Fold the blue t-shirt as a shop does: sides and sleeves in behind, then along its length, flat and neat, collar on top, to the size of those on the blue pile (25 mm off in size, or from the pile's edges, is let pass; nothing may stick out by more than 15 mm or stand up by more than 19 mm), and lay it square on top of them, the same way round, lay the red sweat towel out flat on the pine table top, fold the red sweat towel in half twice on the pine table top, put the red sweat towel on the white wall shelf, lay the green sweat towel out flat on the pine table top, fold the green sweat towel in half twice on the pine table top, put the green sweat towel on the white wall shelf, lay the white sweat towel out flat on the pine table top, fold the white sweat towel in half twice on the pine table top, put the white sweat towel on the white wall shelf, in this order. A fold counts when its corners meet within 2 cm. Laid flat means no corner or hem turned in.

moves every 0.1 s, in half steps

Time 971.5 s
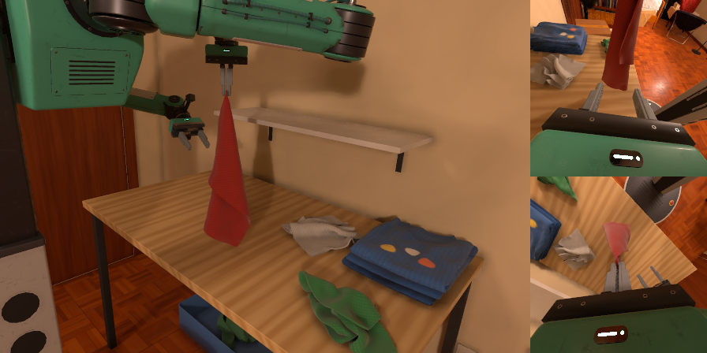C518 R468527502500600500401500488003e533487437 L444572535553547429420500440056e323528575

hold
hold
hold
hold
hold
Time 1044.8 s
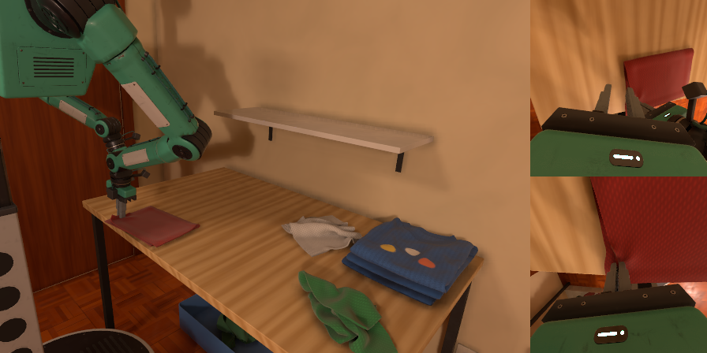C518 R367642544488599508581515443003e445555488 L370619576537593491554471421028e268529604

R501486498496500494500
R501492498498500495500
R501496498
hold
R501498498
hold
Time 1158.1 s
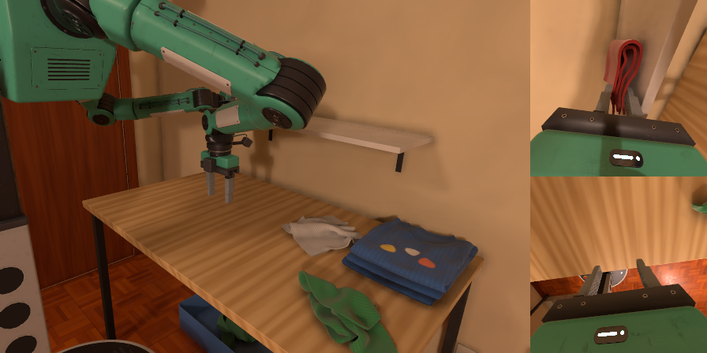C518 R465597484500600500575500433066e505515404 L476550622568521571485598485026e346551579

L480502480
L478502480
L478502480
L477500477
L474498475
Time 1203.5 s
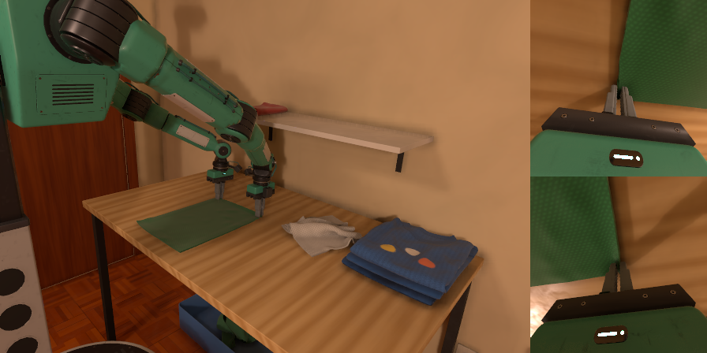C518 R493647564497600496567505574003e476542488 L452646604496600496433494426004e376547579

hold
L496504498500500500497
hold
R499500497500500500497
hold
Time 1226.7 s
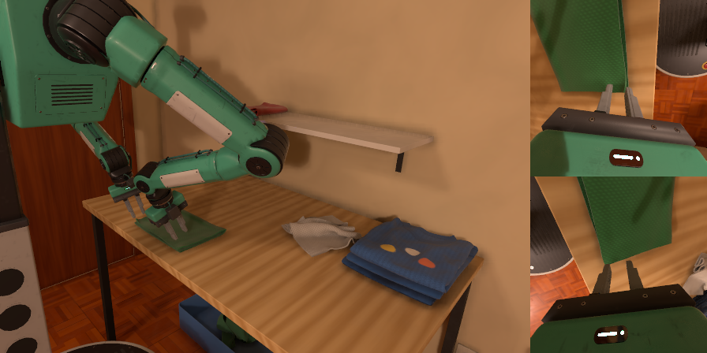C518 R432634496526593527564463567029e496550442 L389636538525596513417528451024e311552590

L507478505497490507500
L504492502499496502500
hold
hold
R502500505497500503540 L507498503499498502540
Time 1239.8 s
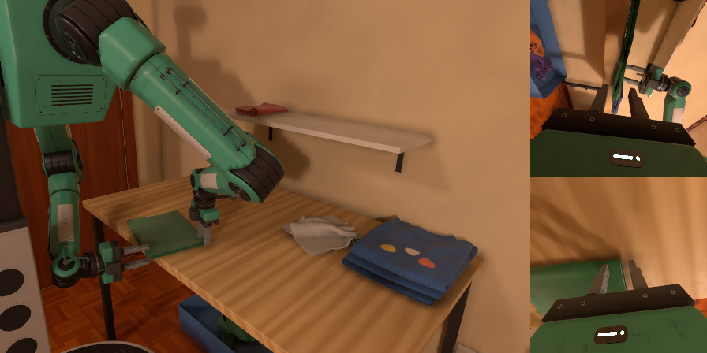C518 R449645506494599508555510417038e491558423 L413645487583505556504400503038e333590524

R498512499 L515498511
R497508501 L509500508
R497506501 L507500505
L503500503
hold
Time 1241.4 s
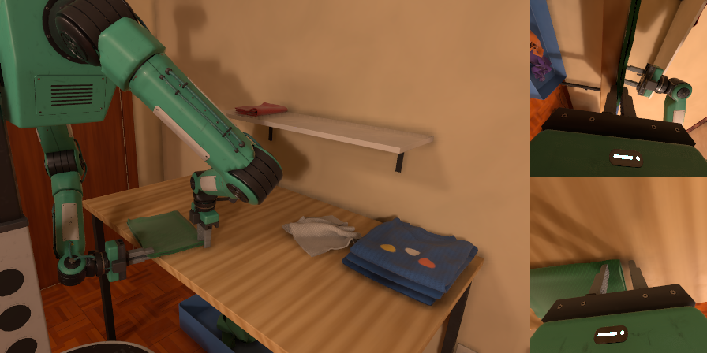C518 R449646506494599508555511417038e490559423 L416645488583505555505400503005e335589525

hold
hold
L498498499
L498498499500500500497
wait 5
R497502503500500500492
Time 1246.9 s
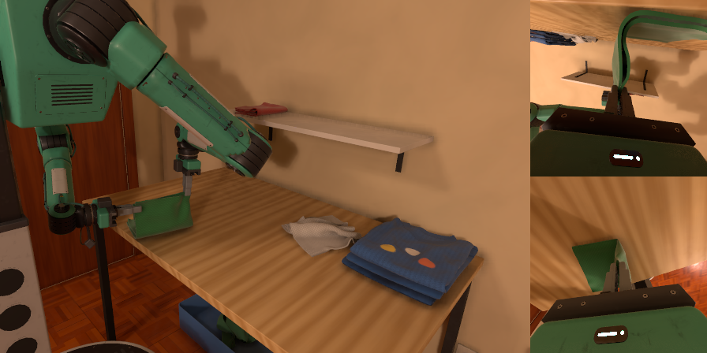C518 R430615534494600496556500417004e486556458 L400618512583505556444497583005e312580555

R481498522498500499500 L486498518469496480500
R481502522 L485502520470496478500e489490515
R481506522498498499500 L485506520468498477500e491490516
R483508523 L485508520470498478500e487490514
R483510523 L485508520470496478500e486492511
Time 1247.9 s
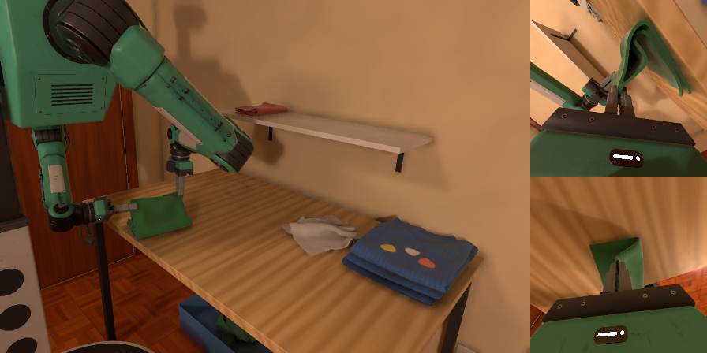C518 R420621548495600493557497418004e474558472 L392623524582505557453562563005e304575560

R485516520 L486514518469496480500e494494508
R485518520497498497500 L487514516470498478500
R486520518497498497500 L488518517468498477500
R485522520497500497500 L487520516468496477500
R486526518497500497500 L487520516469496480500
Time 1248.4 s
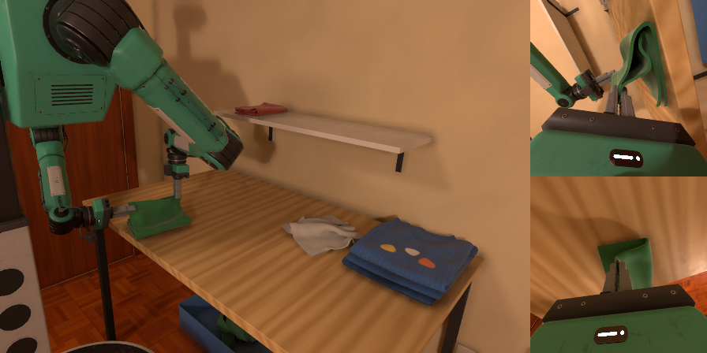C518 R416627553498599490557493418004e467559479 L389628529581505558466585540005e302574561

R487526516 L487520514471498481500
R488520512498498499500 L491518511477498483500
R494514508 L495514507483498488500
R497506503 L497506501490498493500
hold
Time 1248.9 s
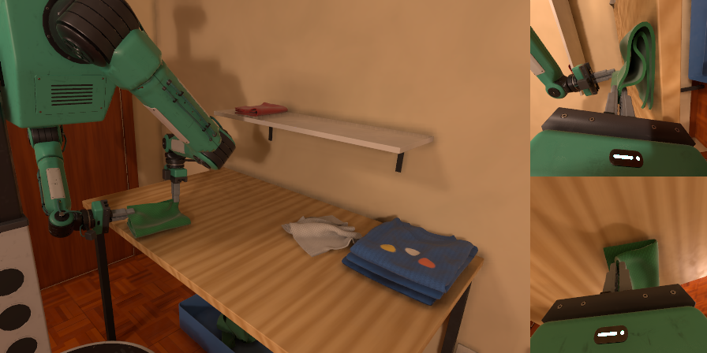C518 R414632556499599489558492419004e461560483 L387632532581506558476594525005e301574561

hold
R502498496499500497500
hold
hold
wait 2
L502498496
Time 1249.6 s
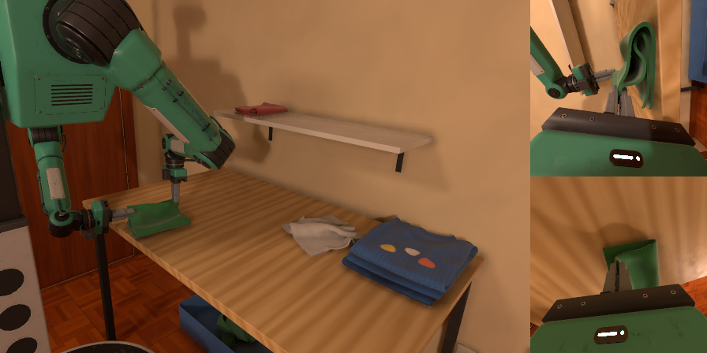C518 R414632556499599488558491419004e461560483 L387632532581506558476594525005e300574561

R502496496
L502500496
hold
hold
hold
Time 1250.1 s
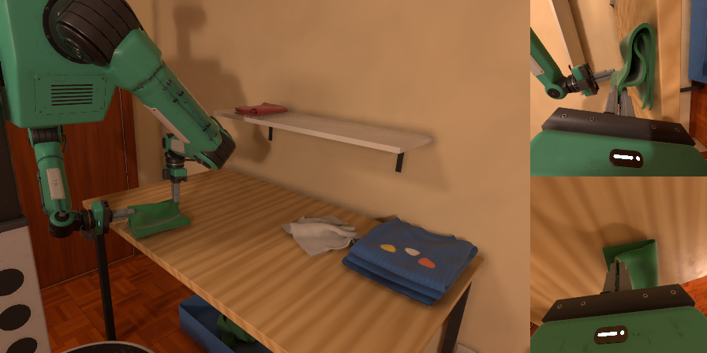C518 R414631556499599488558491419004e462560483 L387632531581506558476594525005e301574561

R500502500 L501500498497500497500e508498506
R500506500 L500504500493500495500
R499510502498500499500 L499508502490500493500
R498512504 L498510504488500493500
R497512503496500498500 L498512504489498491500
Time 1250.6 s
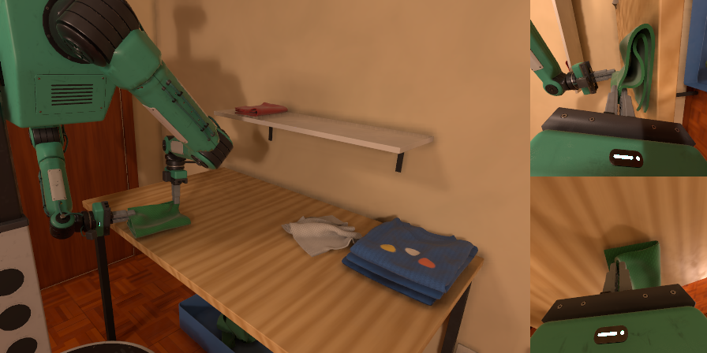C518 R414634557500599487558490419004e460560484 L387634532581505558481597518005e302574561

R497512501 L497512503489498491500
R498514504499500497500e490496513 L497512503486500492500
R498514504499500497500 L498512504486500492500
R496512505 L498512504487498490500
R496512505496500498500 L496510505487498490500
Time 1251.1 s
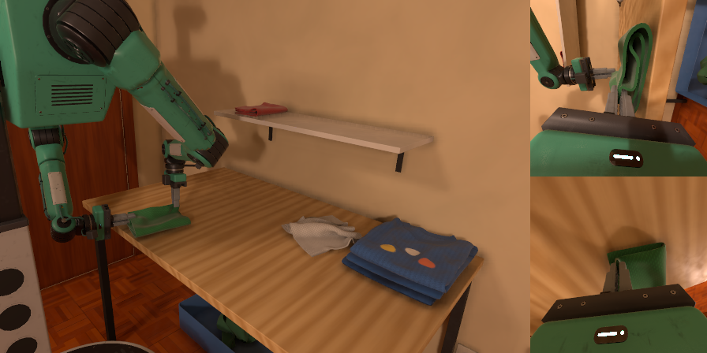C518 R413638559501599485558487419004e456560487 L387638534581505558490599506005e302575560

R494512504 L496508505486500492500
R494510504 L495508507488500493500
R497508503 L493506506490498493500
R495506502 L495504502493500495500
L498502499497500497500
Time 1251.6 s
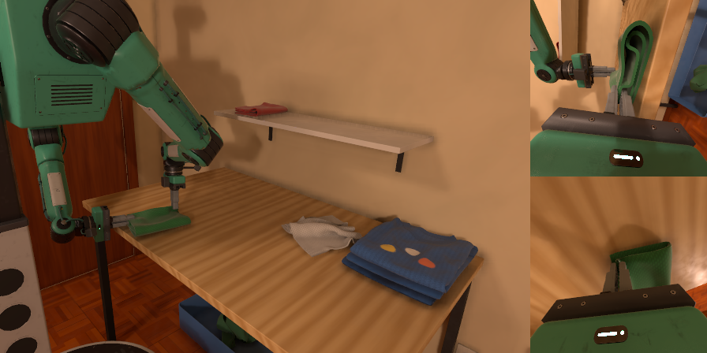C518 R412641560502599484558486419004e452560489 L385640536582506558495600497005e301575560

R498500499
hold
R501500498
R501500498500500500518 L501498498500500500514
L501496498
R499498497 L500492500
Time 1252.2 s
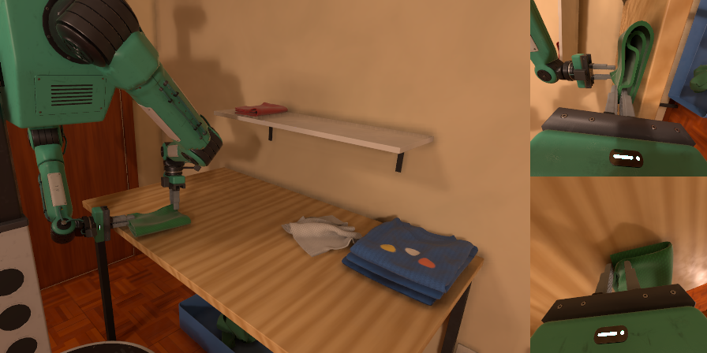C518 R412641561502599484557486419022e452560490 L385640536581505558495600497005e301575560

R499492497 L499490497
R500490500 L499492497
R500492500
L501498498
hold
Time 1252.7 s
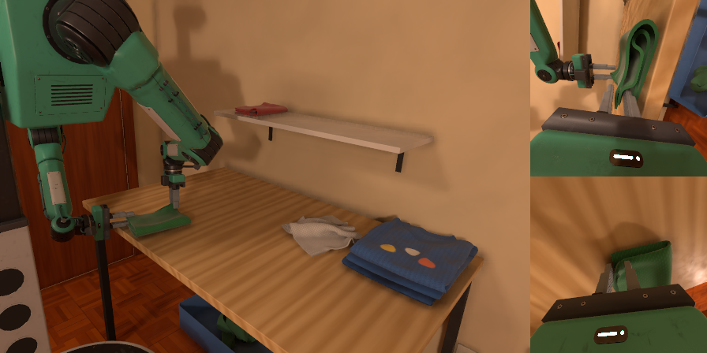C518 R412640561502599484558486419022e452559490 L385639536581505558496600497019e301574561

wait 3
R499496497 L498498499
R499494497 L497498503
R500490500 L493498506
R500488500 L491498507
R499484497 L490498509
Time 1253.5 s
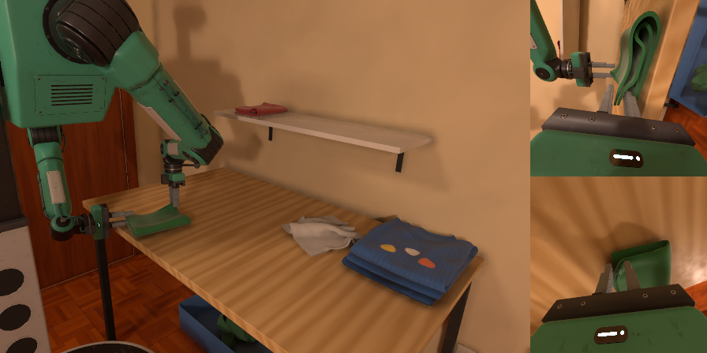C518 R411638561502599484558486419022e453559490 L384638537581505558496600497019e300574561

R499484497 L489498510
R501484498 L489498510
R501484498502500501500 L487500510
R502482495 L485500509e498492510
R503480493504500500500 L483498508
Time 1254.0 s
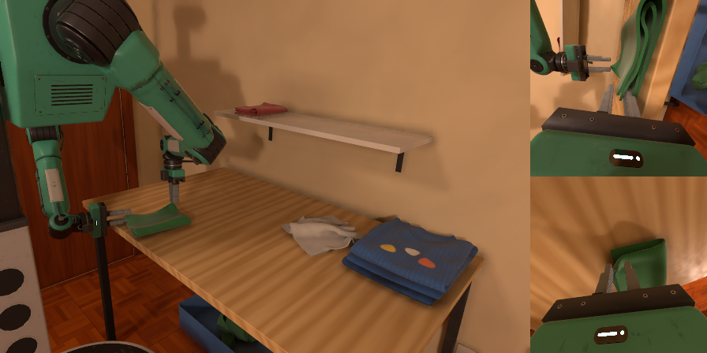C518 R412634561502599485558487419022e455558489 L380639540581505558496600497019e298572563

R506480492504500500500 L482498505
R507482488 L480498502
R509480484504500502500 L477498497
R511480479 L476498490
R516480472504500500500 L471496481
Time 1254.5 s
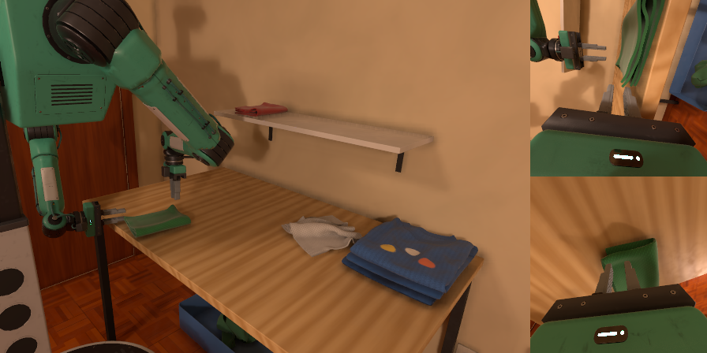C518 R414629558501599488558490419022e461559485 L375638541581506558496600497019e295570564

R518480469e536496477 L467496477
R515482471502500501500e530494480 L468496477
R510486478 L478496481
R506494485 L488498488
hold
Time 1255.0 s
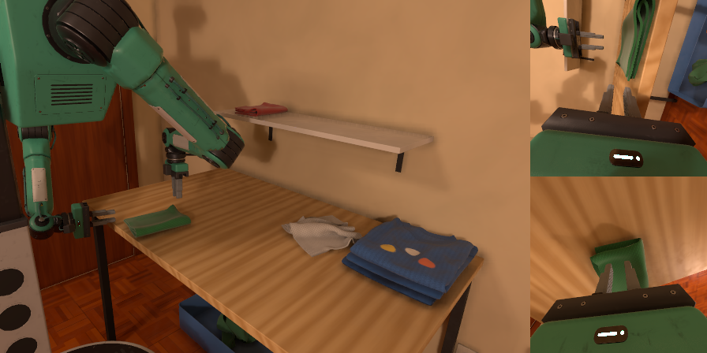C518 R417625552501600490558491419022e468558480 L368638536581505558496600497019e291570562

hold
hold
R491502507500500500514
R479506517
R472510525499500497500
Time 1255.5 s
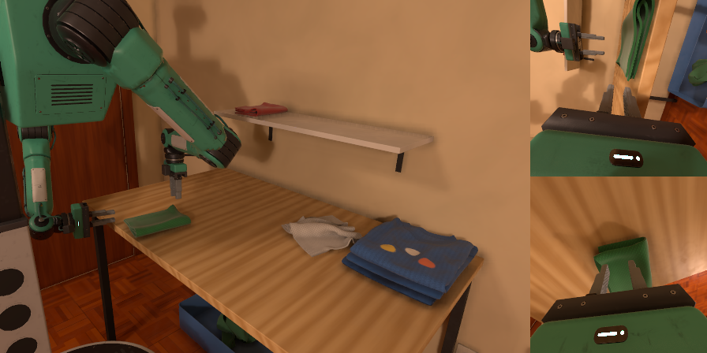C518 R415626554501599490558491419036e465558482 L368638536581505558496600497019e291570562

R468516529497500497500
R471520527497498497500
R478522521
R483526514499500497500
R487530510
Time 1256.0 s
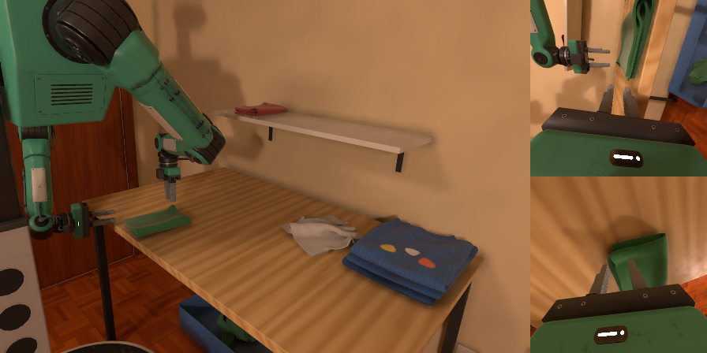C518 R408633561504599487558487419036e454559489 L368638536581505558496600497019e291570562

R493530506499500497500
R497528503
R498524499
R499522497500500500500
R501518498e493498506
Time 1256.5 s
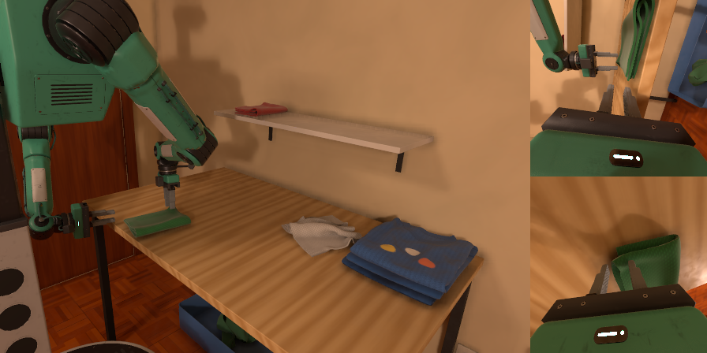C518 R407641562505599486558486420036e448560491 L368638536581505558496600497019e291570562

R501516498
R501510498
R499506497
hold
hold
hold
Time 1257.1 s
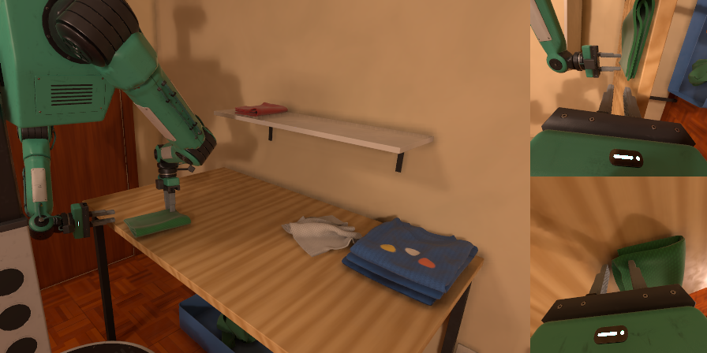C518 R407643562505599486558486419036e448560491 L368638536581505558496600497019e291570562

R506498492500500500492
R508498486
R507498488500500500491
hold
hold
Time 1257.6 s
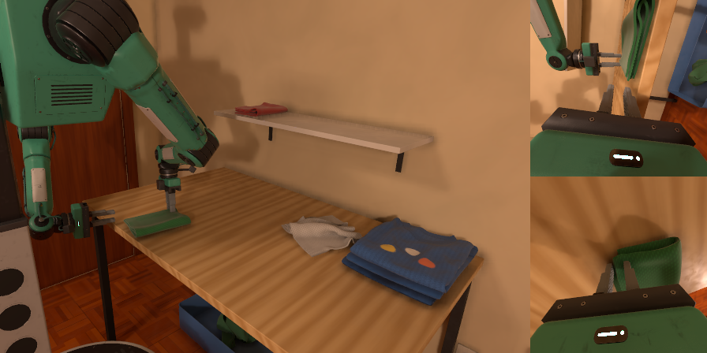C518 R409643560505599486558486420020e449561490 L368638536581505558496600497019e291570562

hold
hold
hold
R504496491502500501492
R508496486
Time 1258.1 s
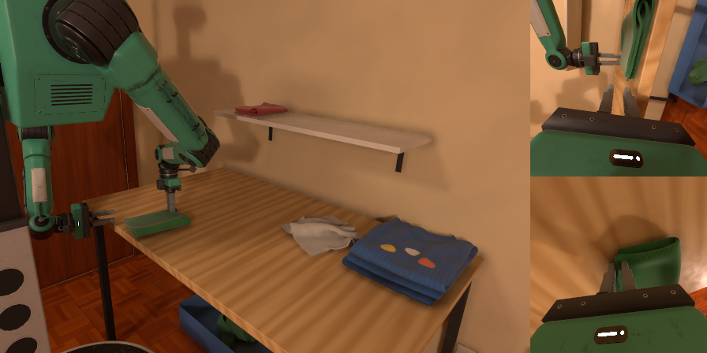C518 R409643559505599486558486420012e450561489 L368638536581505558496600497019e291570562

R507498488500500500495
hold
R499500497500500500497
hold
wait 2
R501496498500500500497
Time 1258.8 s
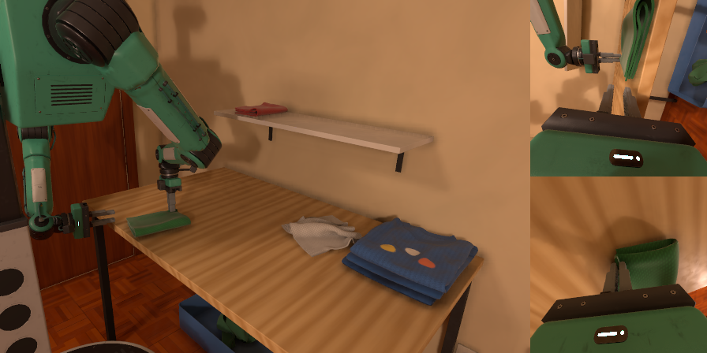C518 R410642559505599486558486420004e452561488 L368638536581505558496600497019e291570562

R502490496
R504482495
R508476492
R510472491
R511474490
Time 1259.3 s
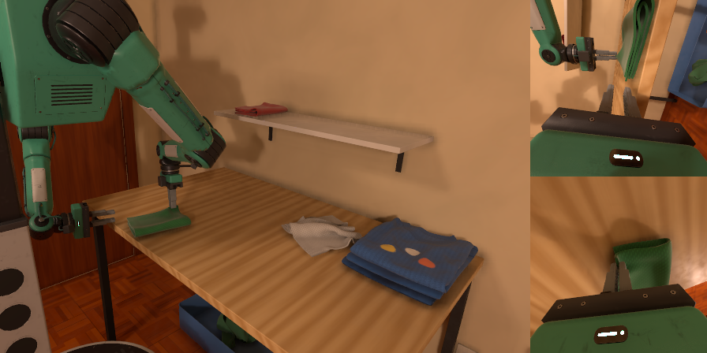C518 R411638558505599487558486420004e455560487 L368638536581505558496600497019e291570562

R514472489
R515470485
R518470484
R517472486
R515482491e518490499
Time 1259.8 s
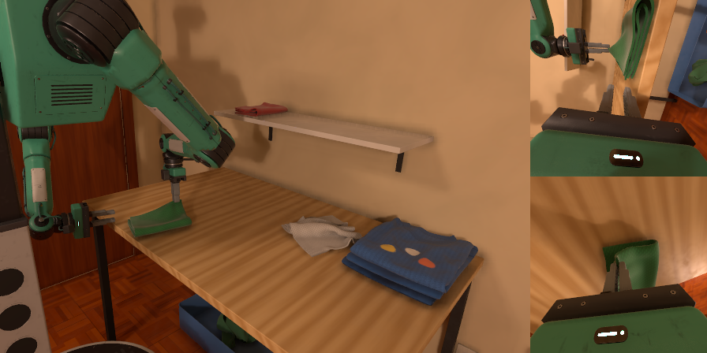C518 R416630554505599487558486420004e462559484 L368638536581505558496600497019e291570562

R508494497
R501508503
R496518505
R493520506
R493518506
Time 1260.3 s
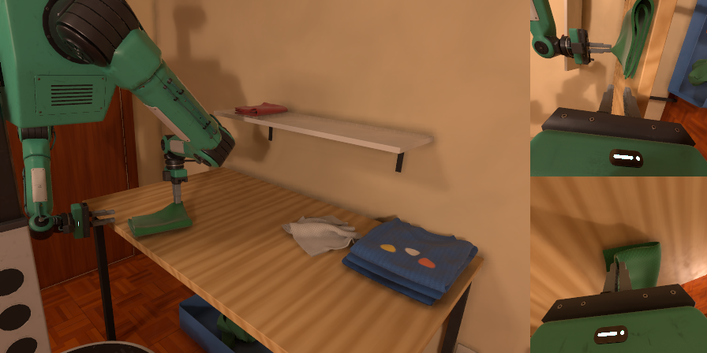C518 R416633556505599486558486420004e461559485 L368638536581505558496600497019e291570562

R493518506
R491518505
R491516505
R493516506
R494514504
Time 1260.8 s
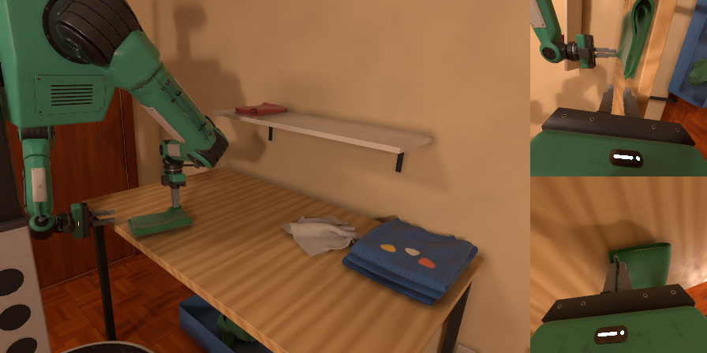C518 R414638558505599486558486420004e456560487 L368638536581505558496600497019e291570562

R495514502
R495510502
R497506501
R498502499
hold
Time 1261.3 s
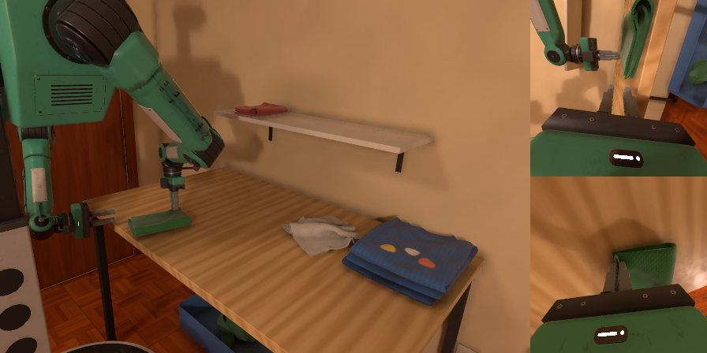C518 R412641559505599486558486420004e454561488 L368638536581505558496600497019e291570562

hold
R501496498500500500520
R500494500
R497490501
R496488500
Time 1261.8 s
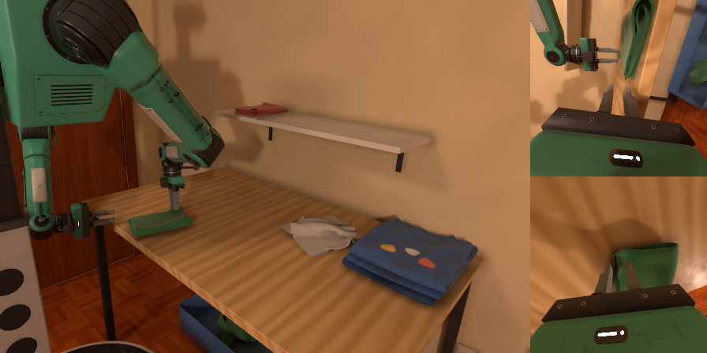C518 R412640559505599486558486420024e454560488 L368638536581505558496600497019e291570562

hold
hold
hold
R501492498
R501486498
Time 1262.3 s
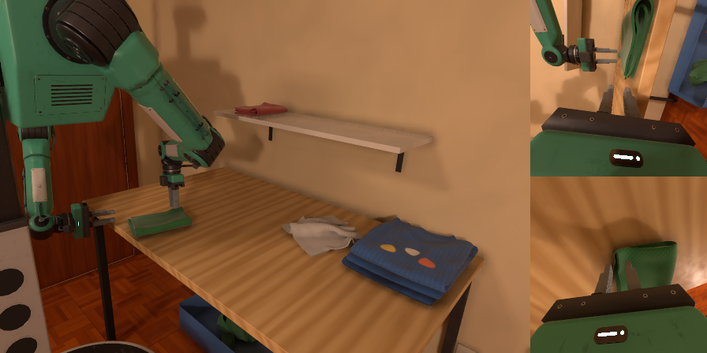C518 R412638560505599486558486420024e454560488 L368638536581505558496600497019e291570562

R502480496
R502474495
R505472493e517488501
R508472492503500499500
R515472487504500500500
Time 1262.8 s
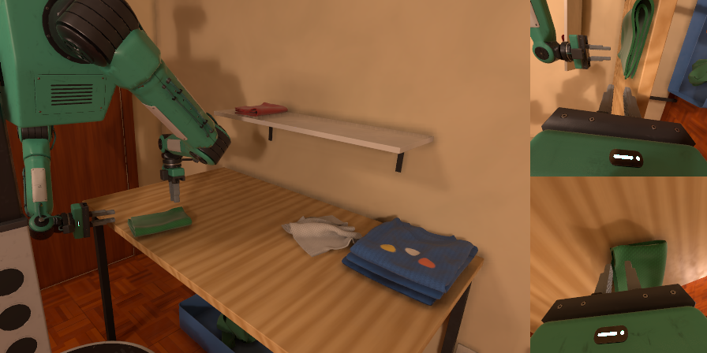C518 R413632558505599488558487419024e458558488 L368638536581505558496600497019e291570562

R525472478506500501500
R536472468506500501500
R542472464504500500500
R538478468504500502500
R528484475502500501500
